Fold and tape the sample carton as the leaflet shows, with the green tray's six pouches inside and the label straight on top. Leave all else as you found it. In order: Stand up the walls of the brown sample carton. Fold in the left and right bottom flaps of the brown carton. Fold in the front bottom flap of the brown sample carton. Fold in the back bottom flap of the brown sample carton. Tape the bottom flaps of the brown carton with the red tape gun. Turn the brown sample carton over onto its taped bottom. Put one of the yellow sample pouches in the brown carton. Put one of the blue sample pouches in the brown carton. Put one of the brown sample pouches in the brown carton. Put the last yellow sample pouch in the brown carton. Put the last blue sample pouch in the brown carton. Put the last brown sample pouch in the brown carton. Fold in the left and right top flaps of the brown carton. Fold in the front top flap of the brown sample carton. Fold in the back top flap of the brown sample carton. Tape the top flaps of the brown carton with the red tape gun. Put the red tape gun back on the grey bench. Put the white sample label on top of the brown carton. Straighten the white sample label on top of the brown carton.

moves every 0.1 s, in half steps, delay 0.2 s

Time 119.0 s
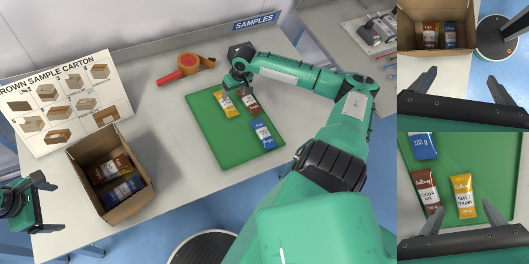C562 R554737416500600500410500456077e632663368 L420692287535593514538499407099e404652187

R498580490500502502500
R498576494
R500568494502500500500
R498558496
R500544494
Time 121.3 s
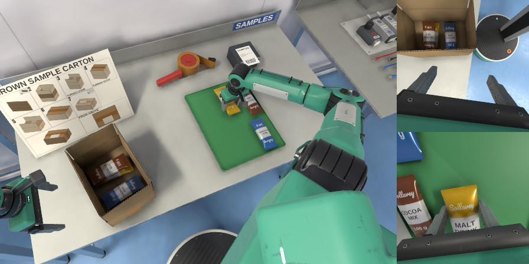C562 R554753414500600500410500456057e629673365 L420692287535593513538499407099e404652187

R461404470474512505500
R454410462474514503500
R446414453476518501500e469514515
R438416447478520501500
R433420439480522499500
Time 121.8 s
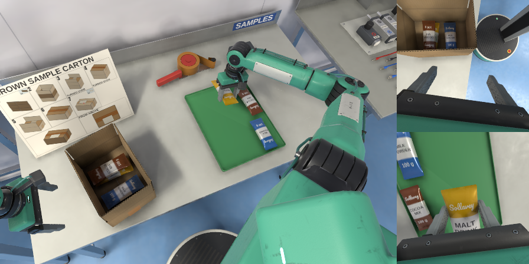C562 R544729406495597478405489469057e626669369 L420692288535593513538499407099e404652187

R425422434480522497500e451512522
R419428430482524495500e445506527
R415434426484526493500e443500529
R414442420484526493500e437502527
R412446416486526491500e431506525
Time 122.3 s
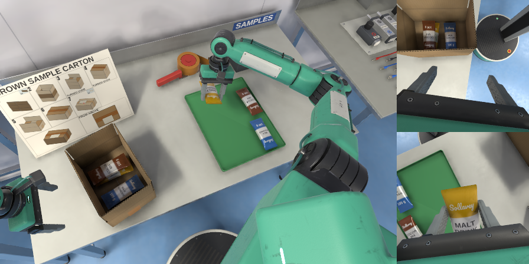C562 R523710388492593464401489493057e613671375 L420693287535593513538499407099e404652187

R410450410490528492500e419512522
R406454404492530490500e411514520
R404460402493530488500e401522513
R404466402495530488500e395516511
R404476400499530488500e394512507
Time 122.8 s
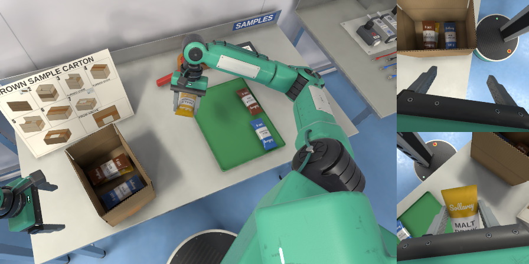C562 R498697364491590457402500520057e592674381 L420692287535593513538499407099e404652187

R406482400501532486500
R408492400503532486500
R408500402505532486500e379512482
R408504408507532486500e381492483
R410506416511532486500
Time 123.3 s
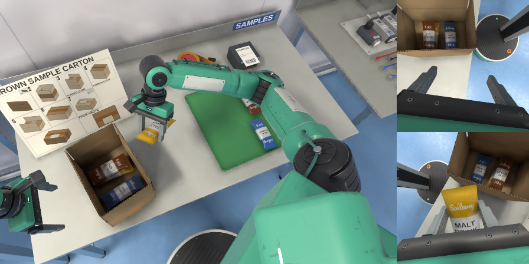C562 R475694340492591460411511545057e567677380 L420692287535593514538499407099e404652187

R418514420517532487500
R425524423521532487500e390488463
R433534435525532487500e401474467
R442544451529530489500e412480460
R457554468530522491500
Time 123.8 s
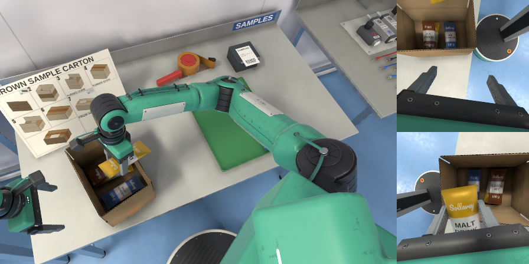C562 R450700316495598479433512574057e530674370 L420693287535593514538500407099e404652187

R473564481530514491500
R488578493520506495500
R500592502
R506602502
R506606498
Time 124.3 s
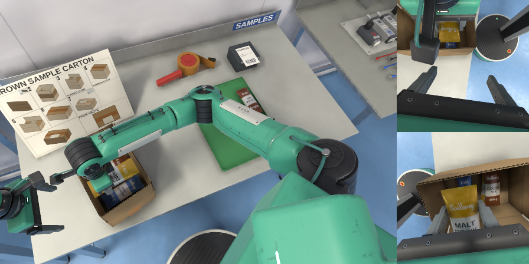C562 R442717311500600500443500582057e519675362 L420693287535593514538500407099e404652187

R504604496
R504600496
R504586500
R504570504
R502550504
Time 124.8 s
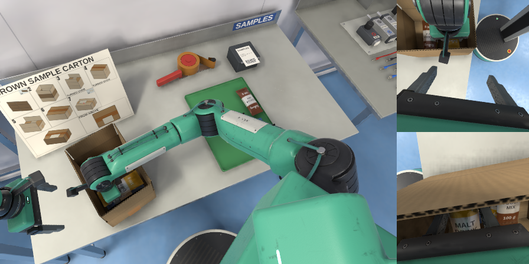C562 R443748310500600500443500582057e524688356 L420693287535593514538500407099e404652187

R500534502
R500516500
hold
hold
hold
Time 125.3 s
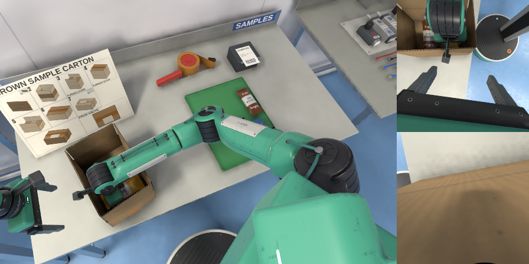C562 R442756311500600500443500582057e525691353 L420692287535593514538500407099e404652187

hold
hold
R504496502
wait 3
R502498500500500500514
R502498500500500500512
hold
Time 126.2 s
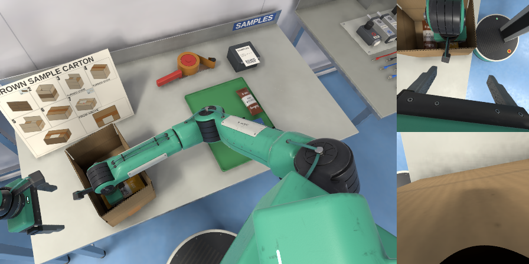C562 R443756311500600500443500582061e525691354 L420692287535593514538500407099e404652187

hold
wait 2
R502492500
R502482502
R502458502
R504432500
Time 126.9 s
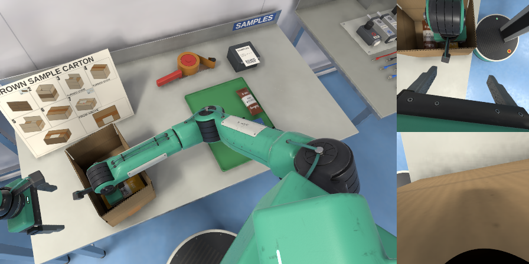C562 R443756311500600500443500582069e525691354 L420693287535593514538500407099e404652187

R506402500500500500505
R508376502
R506370502500500500504
R502384502
R502396502494498506500
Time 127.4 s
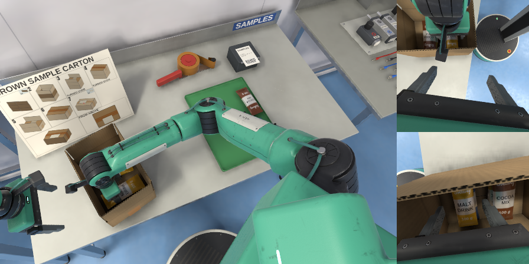C562 R443731312499600500443500582079e523682360 L420692287535593514538500407099e404652187

R506400500479492519500
R514398503469486527500
R520396503465482530500
R522396505464480532500
R520396507466478534500
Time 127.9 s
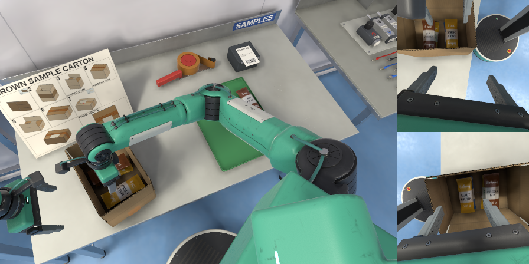C562 R445702312485597483437504577078e531677369 L420693287535593514538500407099e404652187

R524398507466476536500
R530398505464476540500
R542396510466474544503
R553394516468472547500
R567398521470470549496
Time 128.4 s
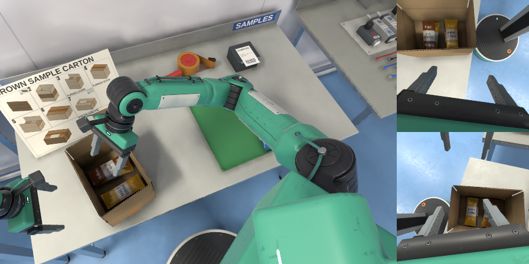C562 R450677314464580452422503562078e544678375 L420693287535593514538500407099e404652187

R581408524472470553500
R595422528477472555500
R605440533483474555500
R614464537492478552500e608546467
R624490542500482546500
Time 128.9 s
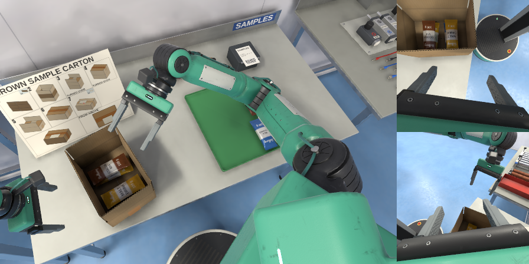C562 R470651320452544424412476541077e569684376 L420692287535593514538500407099e404652187

R628514542508484540500
R624534540515486533500
R618552541521490525500
R618566547525492519500
R618578547530494511500
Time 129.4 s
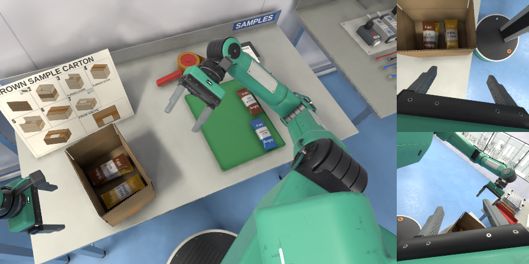C562 R503650332451526417424441526077e601693365 L420692287535593514538500407099e404652187

R616588543534494506500
R610596539536496500500e587496432
R604600541538496494500e611452447
R602602543541496490503e620416457
R602604545543496486500e612406459
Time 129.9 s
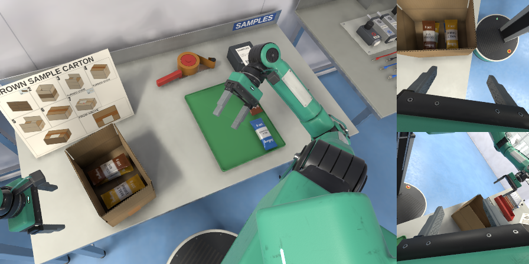C562 R534672345451544424430429504077e627697345 L420692287535593514538500407099e404652187

R600606547543498482496e580436452
R594602548543498478500e548472448
R590600546541500476500e532488447
R586596544541500474500e530488447
R584590542541502472500
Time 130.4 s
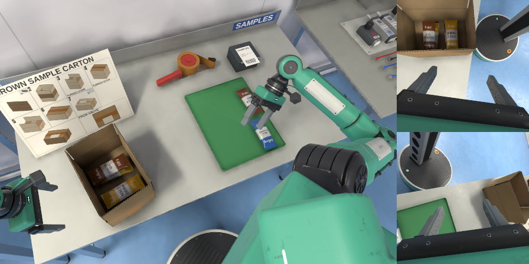C562 R560699357461575446422442477077e652681331 L420692287535593514538500407099e404652187

R584584544539502472500
R580580544537502472500
R574578539535504472500e510504460
R566572535533504471500e506508466
R557566533531506473500e505502476
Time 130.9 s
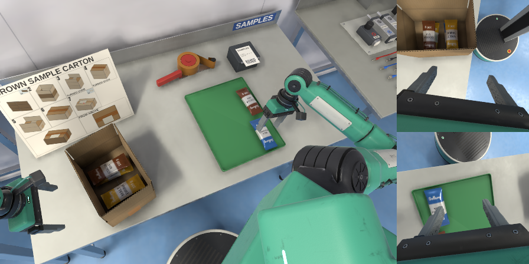C562 R582723370481596477411474462077e659678318 L420692287535593514538500407099e404652187

R541548524523506479500e505498488
R522524511
R508506502504500498500
R502500498
hold
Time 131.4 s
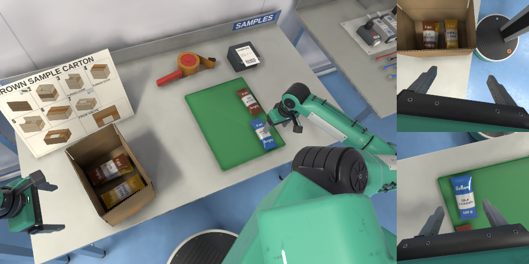C562 R594737378499600499407499463077e660679312 L420692287535593514538500407099e404652187

hold
hold
R500500496
R498500494
hold
hold
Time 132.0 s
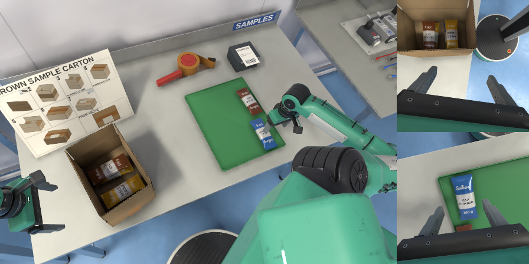C562 R594738377499600500407499463077e660679312 L420692287535593514538499407099e404652187

hold
R500528496500496498500
R500558492500492498500
R498572496
R498574500e482528499
R500568500e482530497
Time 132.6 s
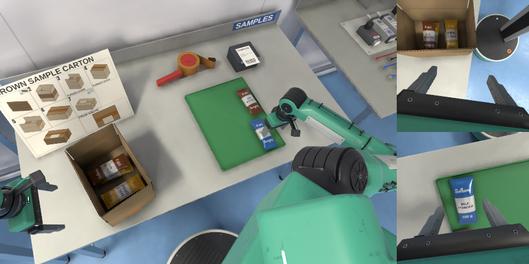C562 R593746376500600500409500459077e659680312 L420692287535593514538500407099e404652187

R500558498e486522497
R502540498e490514500
R504526496
R502512496
hold
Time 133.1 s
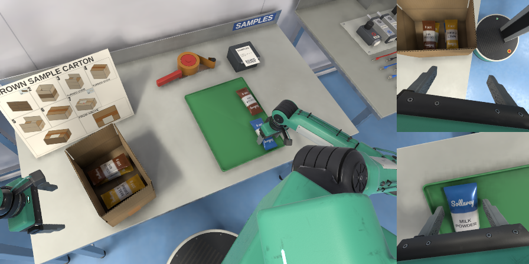C562 R593761377500600500409500459077e656685311 L420692287535593514538500407099e404652187

R500498498
R500498498500500500472
hold
hold
hold
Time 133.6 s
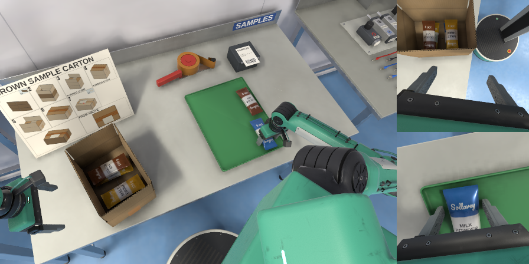C562 R593763376500600500409500459058e656686311 L420692287535593514538499407099e404652187

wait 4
R500484498
R500468496
R500448498
R496430500498502500500e510484508
R480416491484516501500e497496524
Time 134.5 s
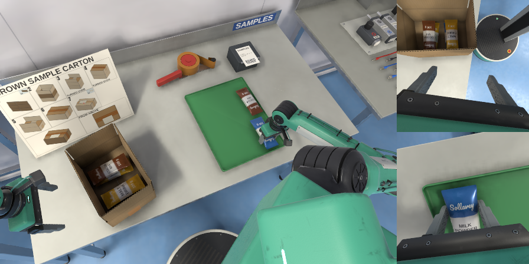C562 R593760376500600500409500459057e657684311 L420692287535593514538499407099e404652187

R461410482472530501500
R439414479470534501500
R423422476472532499500e476490585
R411428472474530497500e483460605
R405434466478528497500e477456605
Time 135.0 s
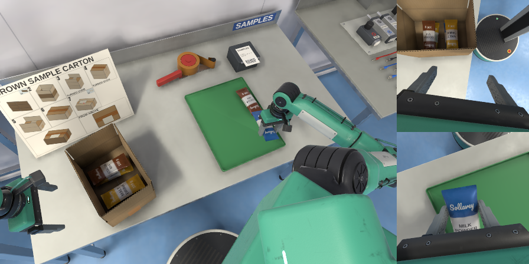C562 R583737373497598482402494480057e654683324 L420692287535593514538499407099e404652187

R397438467482526497500e467450611
R391440473484524495500e451458612
R383442473486524495500e431464613
R379448470488522495500e424438621
R399458471492518496500e431416609
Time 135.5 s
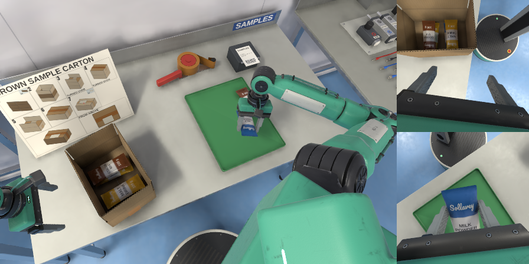C562 R556720365496594465400497505057e643671354 L420692287534593514538500407099e404652187

R425466475494516496500e443448571
R437472475496516498500e444510535
R435474475496514498500
R419472474496514496500
R405470474496514494500
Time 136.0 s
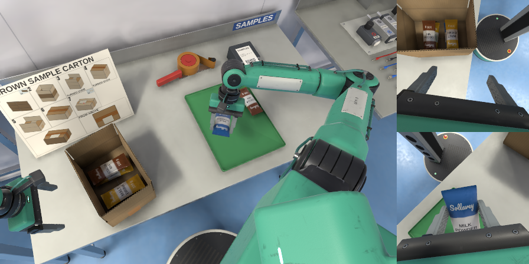C562 R534711359495592461402503519057e629661370 L420692287535593513538499407099e404652187

R391470471498516494500
R378468464498518494500
R366466460500520492500
R354472457502522492500e335504524
R354478457504522492500e348460535
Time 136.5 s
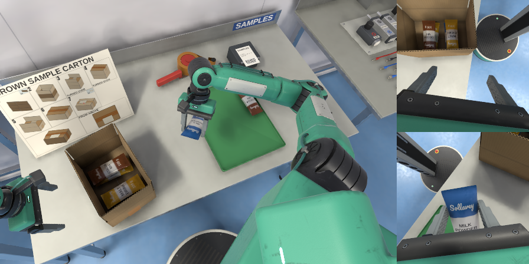C562 R503703351494591459407510535057e589685375 L420693288535593513538499407099e404652187

R362480462506522492500e359448526
R368484464508522492500e360462502
R371488466510524492500e359476480
R373494466512524493500
R375504466516524491500
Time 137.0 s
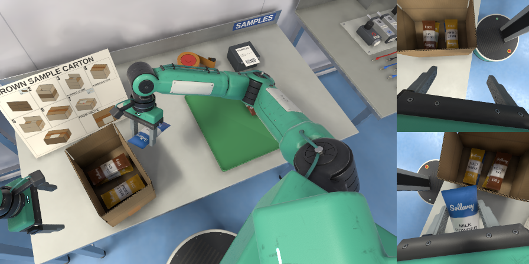C562 R467698341496593464416516552057e556676379 L420692287535593514538499407099e404652187

R385516471520526491500
R403530482526526493500
R424544491530526493500
R450552496532526495500
R474568499526522497500
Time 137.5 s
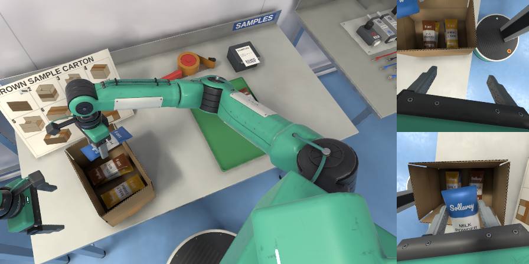C562 R435701333498598482432512572057e523671367 L420693287535593514538500407099e404652187

R494592502514512499500
R504614502
R508626500
R506622500
R502606500
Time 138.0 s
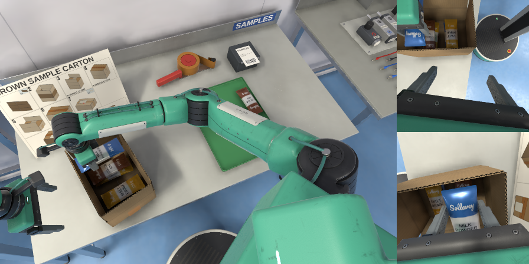C562 R427726332500600500444500583057e517679357 L420692287535593514538500407099e404652187

R502584500
R504558502
R504532502
R504512500
hold
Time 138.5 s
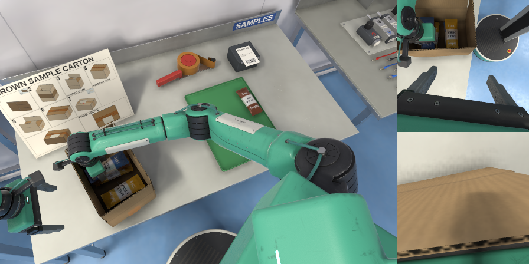C562 R427749332500600500444500583057e517686352 L420693287535593514538500407099e404652187

hold
R502498500500500500500
hold
hold
hold
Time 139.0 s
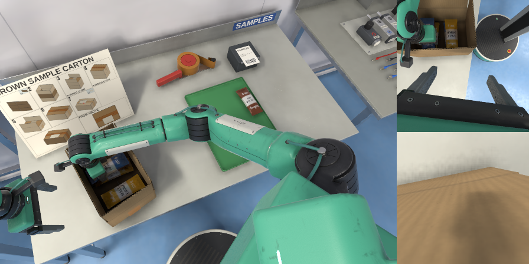C562 R427750332501600501444500583057e517686351 L420693287535593514538500407099e404652187

R504498500500500500514
R504498500500500500512
hold
hold
R502498500
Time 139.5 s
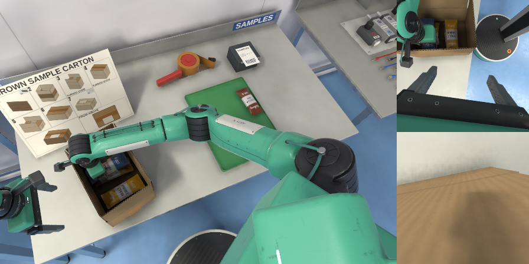C562 R427750332501600501444500583069e517686351 L420692287535593514538500407099e404652187

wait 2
R502490500
R504480502498500502500
R502458504
R500432506500500500505
R500408504500500500500
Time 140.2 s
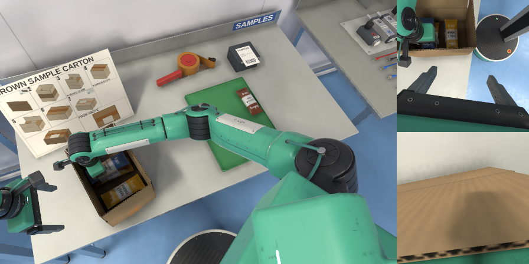C562 R427747332500600500444500583069e518685352 L420693287535593514538500407099e404652187

R502396504500500500504
R502398502
R504408498498500500500
R520424505486512507500
R541442516469528517500e566514543
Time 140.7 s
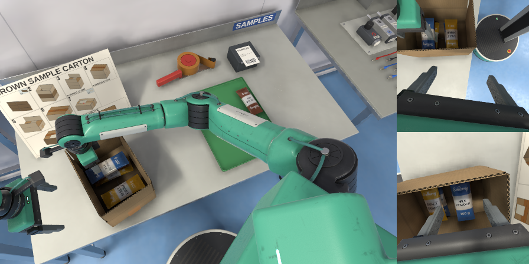C562 R426720333500600500444500583078e516676358 L420692287535593514538500407099e404652187

R561454529461538524500e602532551
R570454535457542526500
R576456538457540526500
R578458540457540526500
R582462542459538526500
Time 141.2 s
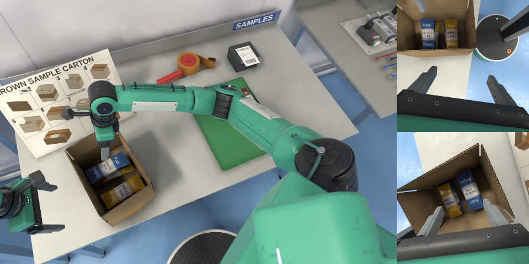C562 R439707339477594473468519593079e536682368 L420692287535593514538500407099e404652187

R588468544461536524503
R592474546463534522500
R598478551465532520496
R604482553467530519500
R608484553471528519500
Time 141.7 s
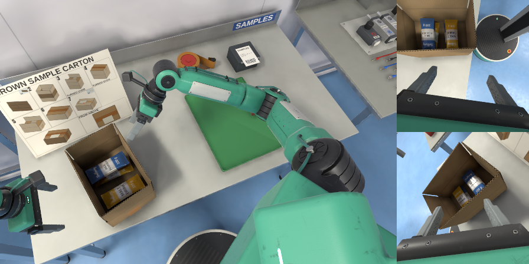C562 R462698352446572456492548588082e576690372 L420692287535593514538500407099e404652187

R610486553477522517500
R614488555481516515500e630472460
R615496559491510516500e612480449
R619508564503502518500e595494440
R623518562517492521500
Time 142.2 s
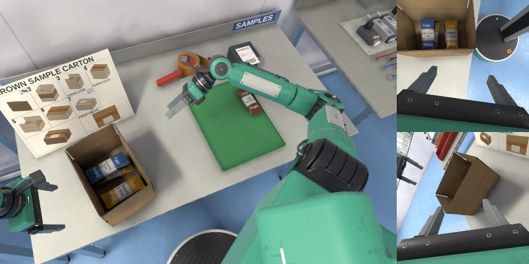C562 R495694369426550456499565576078e622683362 L420692287535593514538500407099e404652187

R625526558527484521500
R624534556535478520500
R620538556543472518500
R616544555551464514500
R614548557557456513500
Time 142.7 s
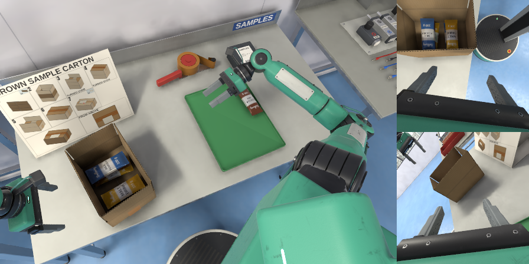C562 R525700384423547456478545587078e636686348 L420692287535593514538500407099e404652187

R610550557560450511500e508480510
R602552555562444509503e507472520
R596552548562440505500
R588550542560440501496
R576546538556440497500
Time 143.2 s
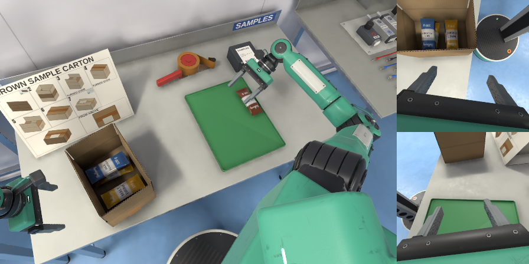C562 R554713399437563454437493577081e640684346 L420692287535593514538499407099e404652187

R569544533554438494500
R559542531550438490500
R551540530547442488500e509464516
R543536528545444486500
R535532528543446484500
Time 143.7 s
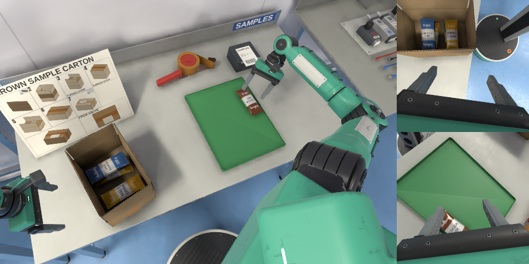C562 R572725410465586463407470520077e641677351 L420692287535593514538500407099e404652187

R529530525539450484500
R523526523537454482500
R517526521535462482500
R511522519533468481500
R508514510523478487500
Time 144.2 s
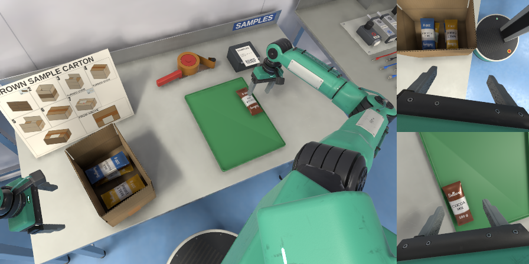C562 R581735418493599490408490462077e644668353 L420692287535593514538499407099e404652187

R504504504510490494500
hold
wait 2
R500496496
R500504496500502500500
R498530494500504500500
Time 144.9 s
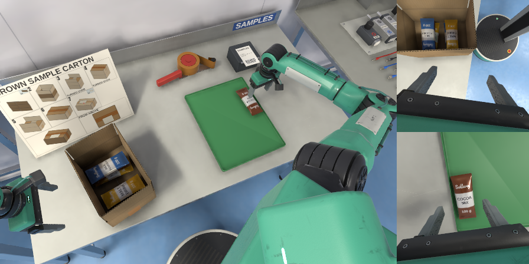C562 R582737420500600500412500452077e645667353 L420692287535593514538499407099e404652187

R496558492502504500500
R494574492
R496576492
R498562496
R500546498
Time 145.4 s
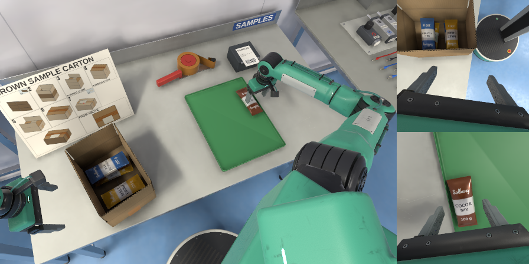C562 R580751419500600500411500454077e642672353 L420692287535593514538499407099e404652187

R502530498
R502518494500500500496
R492504494
R484498491
R486498491
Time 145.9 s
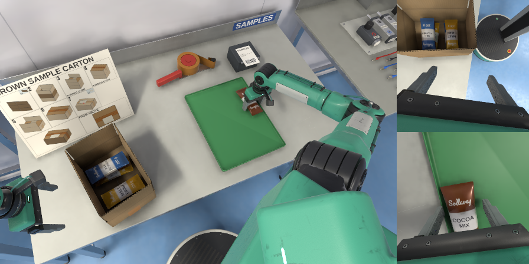C562 R580761419500600500411500454073e640676353 L420692287535593514538500407099e404652187

R494500494
R500508496
R502514496
R502510496
hold
